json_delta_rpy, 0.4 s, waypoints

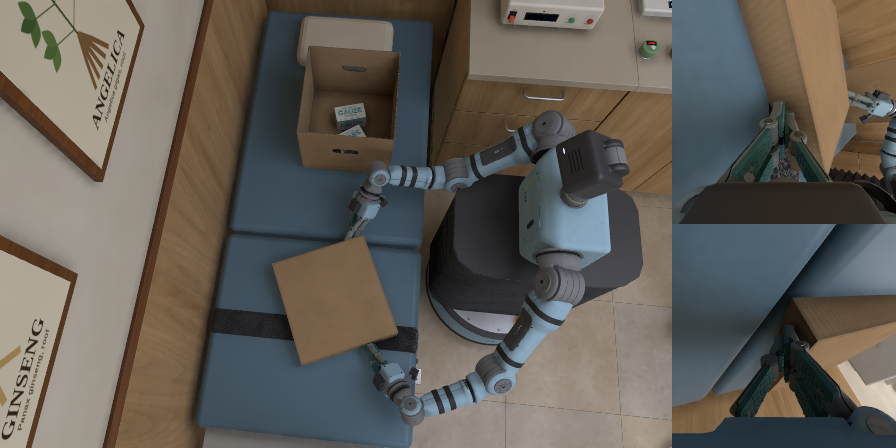R 563 29 621, 28 61 -74, -60 72 36, 0. L 472 373 609, 50 -70 -51, -3 -60 80, 0. Camera 523 546 2211, 5 -33 -94, -99 -10 -2

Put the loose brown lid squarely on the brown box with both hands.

{"right": {"position": {"x": 0.4, "y": 4.3, "z": 4.7}, "rotation": {"roll": 0.4, "pitch": 0.4, "yaw": 0.1}}, "left": {"position": {"x": 4.6, "y": -6.6, "z": 4.7}, "rotation": {"roll": -0.4, "pitch": -0.1, "yaw": -0.5}}}
